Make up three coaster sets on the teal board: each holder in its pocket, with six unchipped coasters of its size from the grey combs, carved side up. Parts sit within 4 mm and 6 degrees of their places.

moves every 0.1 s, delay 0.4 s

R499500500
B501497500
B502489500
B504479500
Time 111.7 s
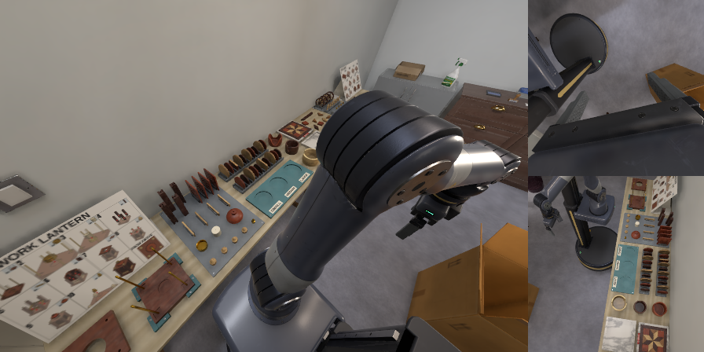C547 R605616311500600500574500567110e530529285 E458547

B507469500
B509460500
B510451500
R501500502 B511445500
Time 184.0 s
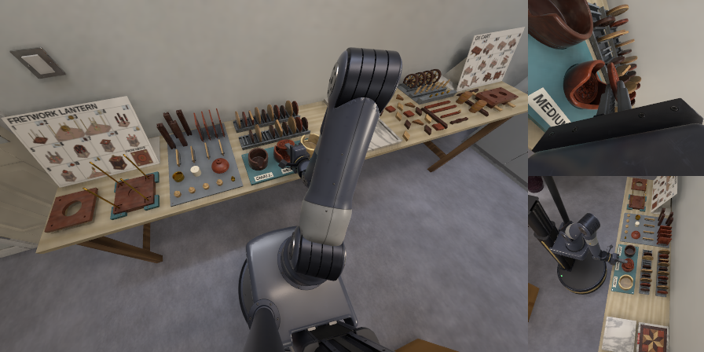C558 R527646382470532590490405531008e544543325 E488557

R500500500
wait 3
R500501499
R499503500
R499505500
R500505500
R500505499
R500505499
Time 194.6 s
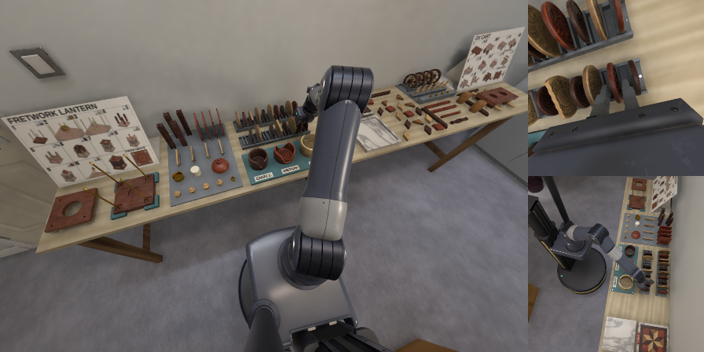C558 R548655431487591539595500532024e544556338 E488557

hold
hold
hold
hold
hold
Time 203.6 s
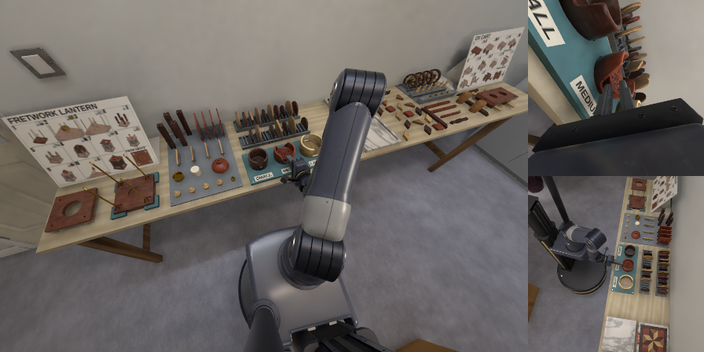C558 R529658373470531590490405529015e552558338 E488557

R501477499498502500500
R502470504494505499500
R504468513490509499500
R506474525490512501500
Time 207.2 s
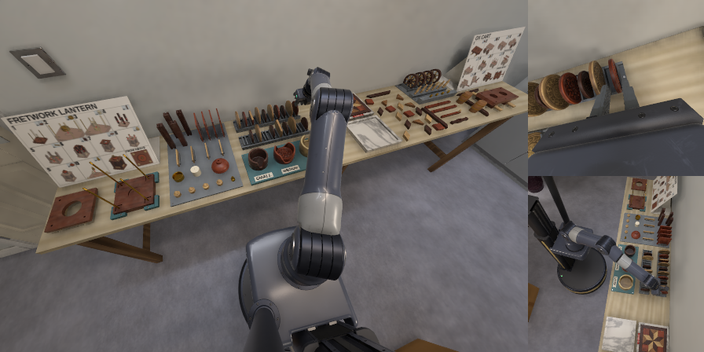C558 R548648459483585550595500531024e546574349 E488557

R497510506
R497511507
R497510506
R498508505
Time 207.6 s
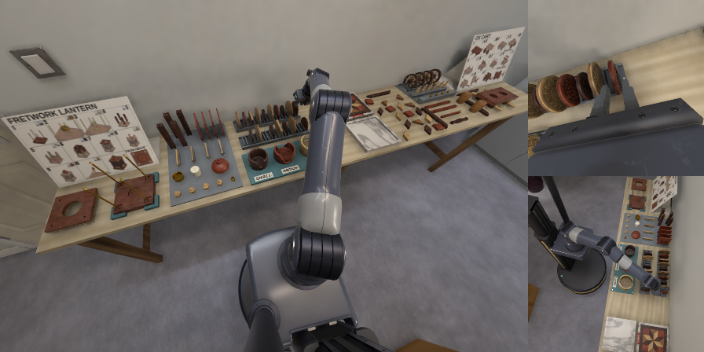C558 R548650461483585550595500531024e545577351 E488557

R499505504
hold
hold
hold
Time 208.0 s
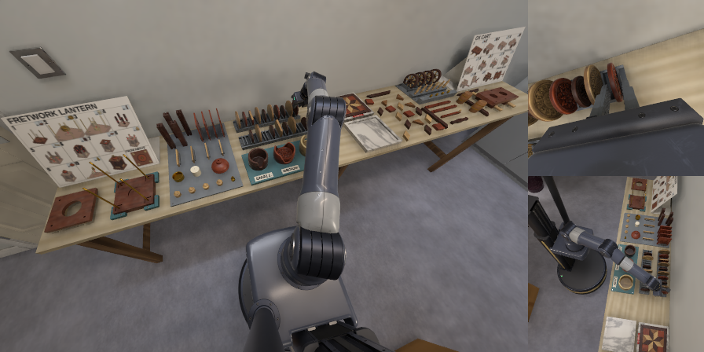C558 R547655464483585550595500531024e545584353 E488557

R500499499
hold
R500498499
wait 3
R500499499500500500476
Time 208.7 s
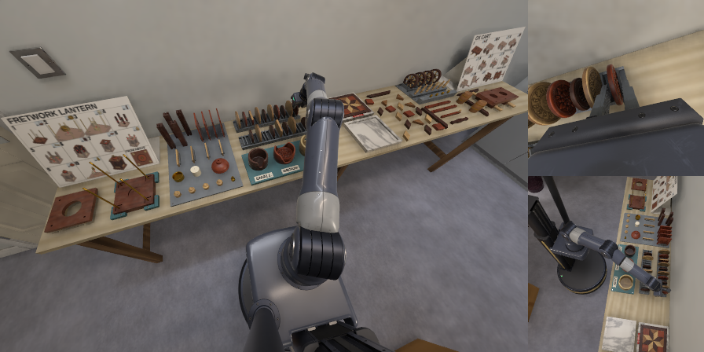C558 R547656465483585550595500531024e545585354 E488557

hold
hold
hold
hold
hold
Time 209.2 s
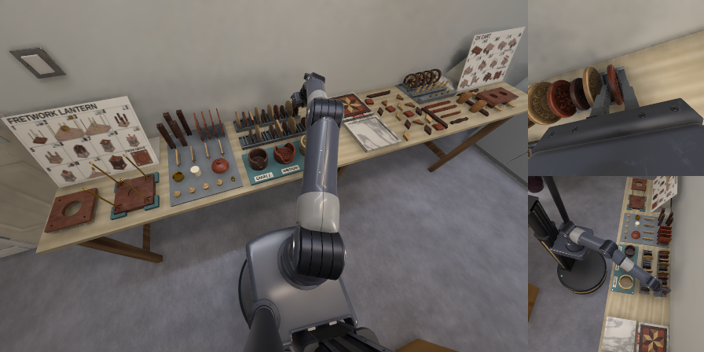C558 R547656465483585550595500531017e545585354 E488557

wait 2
R501485498
R501470497
R501459496
R501458494501499499500
R500460489503498496500
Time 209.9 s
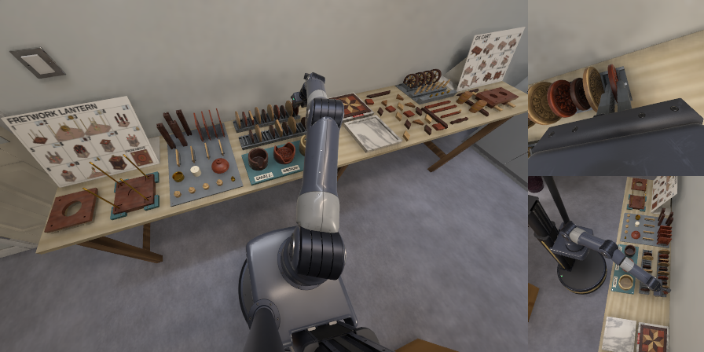C558 R546655464483585550595500531008e545583353 E488557

R499466484505496491500
R496476479507494488500
R494488475507493486500
R492495472506492486500
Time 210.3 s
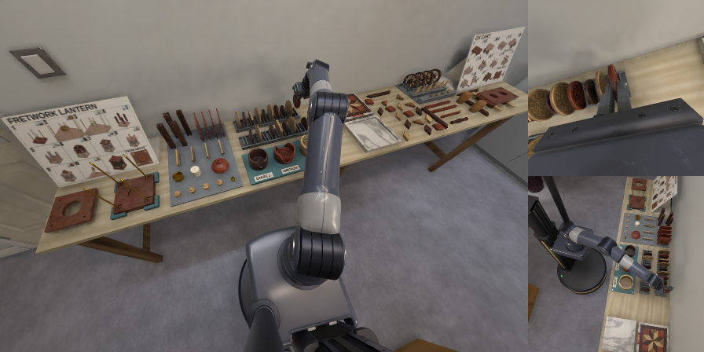C558 R547638463484584551595498532008e544572349 E488557

R491497471506491486500
R492498471506491486500
R492499470506490487500
R493499471506490487500
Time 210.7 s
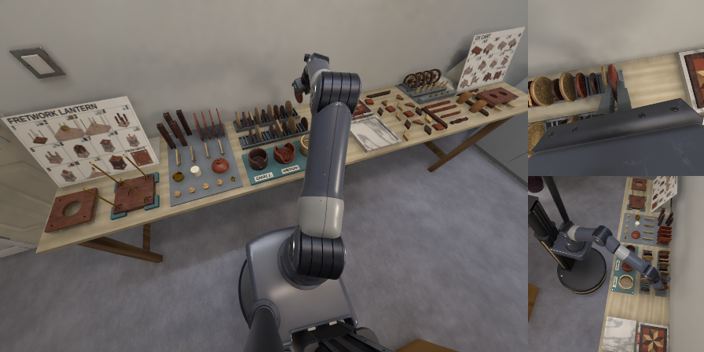C558 R546630455493581558590481538008e541559340 E488557

R494499471507490487500
R493499472507489488500
R493500472507489489500
R493501472507489489500
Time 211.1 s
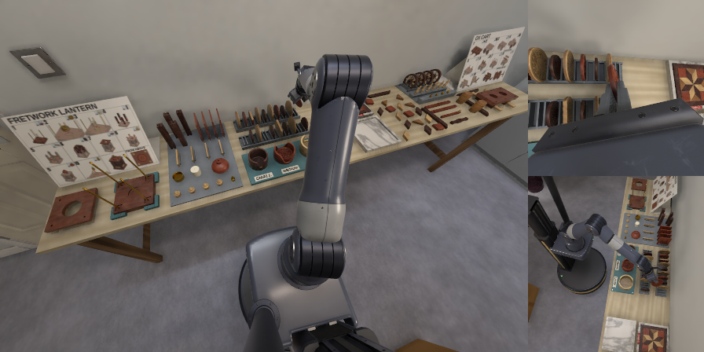C558 R541630441501575566576457549008e536544327 E488557

R493501471507489488500
R494502471507489489500
R494503470507489489500
R493503470508488490500
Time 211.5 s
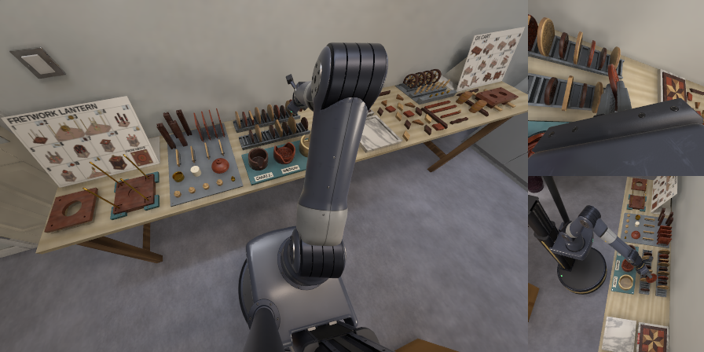C558 R539630431503568573560441553008e535539320 E488557

R493503470508487490500
R493503469508487490500
R493503468508488491500
R493504466508488491500
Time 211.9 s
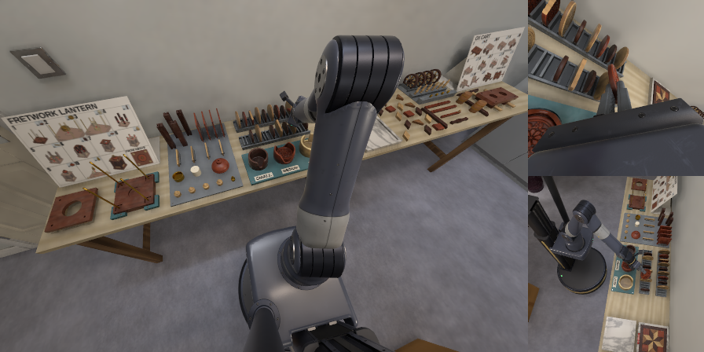C558 R535631416501558581537424554008e534534311 E488557

R493505465509487491500
R493506465510487493500
R493510466509487494500
R492519470509487495500
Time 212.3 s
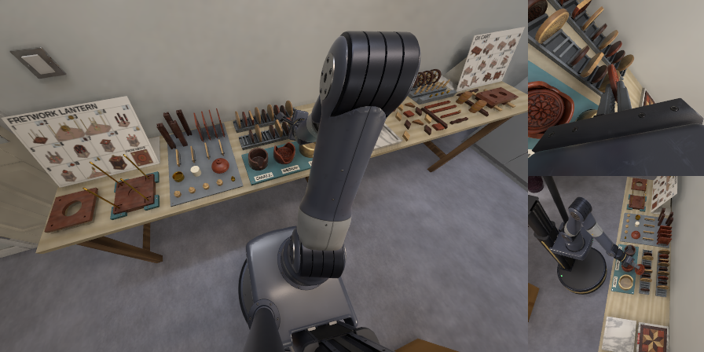C558 R532632403492549587515414549008e535531307 E488557

R492527476509487497500
R494527484507491499500
R495520491504495500500
R497511495
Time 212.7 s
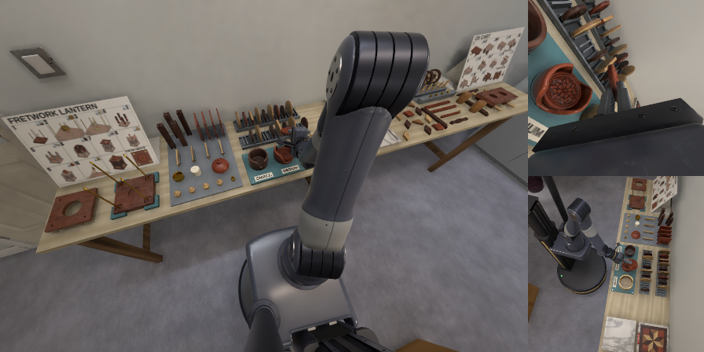C557 R529636388480538590496407538008e539534313 E488557

hold
hold
hold
hold
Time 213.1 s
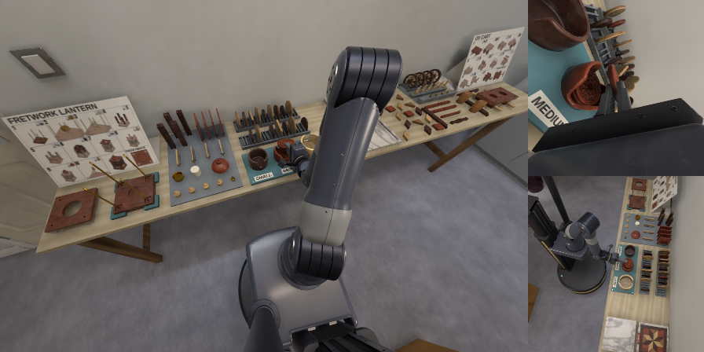C558 R526646381470531590490405529008e543544326 E488557

hold
R500500501
hold
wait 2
R501500499
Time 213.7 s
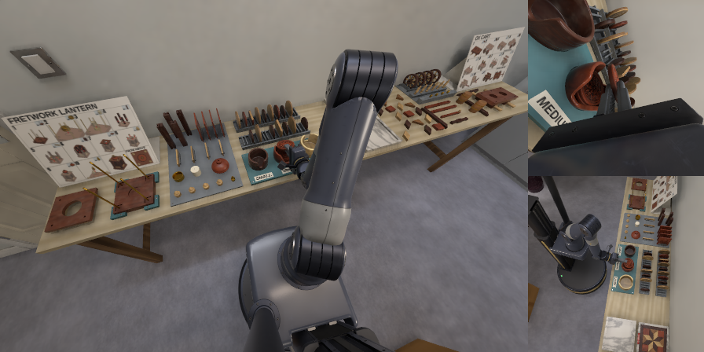C558 R526647381470531590490405529008e543544326 E488557

R501503499
R501505499
R501505499
R500505499
R500505499
